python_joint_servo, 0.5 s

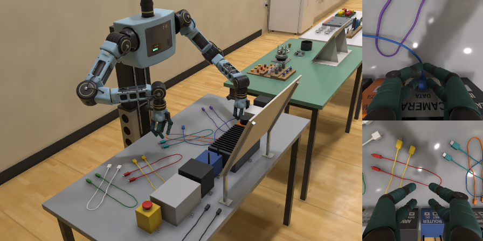R joints -4 57 -22 129 49 -93 -48, 323 -270 167, -1 0 -100, -1 100 0, 23, tips 19 -20 131, 19 20 131, -19 20 131, -19 -20 131. L joints 24 30 -42 79 37 -80 -61, 467 232 47, 3 1 -100, 1 100 1, 0, tips 19 7 129, 19 -5 129, -19 -14 131, -19 15 130. Torso joints 863. Base. Camera 1320 -1342 1051, -55 67 -49, 79 61 -6
right.servo_j([-0.071, 1.002, -0.378, 2.246, 0.860, -1.618, -0.831])
right.gripper.move(0.023)
right.move_thumb(0.019, -0.020, 0.131)
right.move_index(0.019, 0.020, 0.131)
right.move_middle(-0.019, 0.020, 0.131)
right.move_ring(-0.019, -0.020, 0.131)
left.servo_j([0.425, 0.532, -0.740, 1.387, 0.654, -1.400, -1.068])
left.gripper.move(0.000)
left.move_thumb(0.019, 0.007, 0.129)
left.move_index(0.019, -0.005, 0.129)
left.move_middle(-0.019, -0.014, 0.131)
left.move_ring(-0.019, 0.015, 0.130)
torso.move(0.863)
base.move(0.000, 0.000, 0.000)

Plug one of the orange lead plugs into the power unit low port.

right.servo_j([0.327, 0.484, -0.808, 1.850, 0.572, -1.708, -0.834])
right.move_index(0.019, 0.019, 0.131)
right.move_middle(-0.019, 0.019, 0.131)
right.move_ring(-0.019, -0.019, 0.131)
left.servo_j([0.406, 0.595, -0.704, 1.512, 0.703, -1.486, -1.040])
left.gripper.move(0.028)
left.move_thumb(0.019, 0.022, 0.131)
left.move_index(0.019, -0.022, 0.131)
left.move_middle(-0.019, -0.023, 0.131)
left.move_ring(-0.019, 0.022, 0.131)
